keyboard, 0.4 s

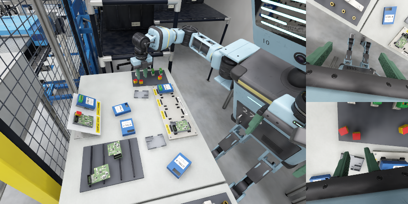R -47 544 767, 1 100 0, 88 0 47, 34. L 291 327 186, 0 100 0, -49 0 87, 110. Base. Camera 624, 2 70 71, 100 -3 0

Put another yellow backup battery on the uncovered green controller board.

R> a38 f25 w24 q6
